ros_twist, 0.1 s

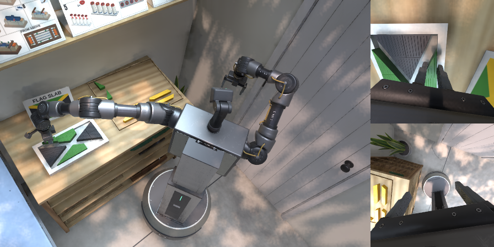R 456 -26 274, 0 0 -100, 0 -100 0, 110. L -225 803 67, 0 0 -100, 67 74 0, 25. Base. Camera -751 62 1574, 54 5 -84, 35 -92 17

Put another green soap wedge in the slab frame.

right_twist: {linear: {x: 0.000, y: 0.000, z: 0.000}, angular: {x: 0.00, y: 0.00, z: 0.00}}
right_gripper: {position: 0.110}
left_twist: {linear: {x: 0.001, y: 0.001, z: -0.048}, angular: {x: 0.00, y: 0.00, z: 0.00}}
left_gripper: {position: 0.021}
cmd_vel: {linear: {x: 0.000, y: 0.000}, angular: {z: 0.00}}
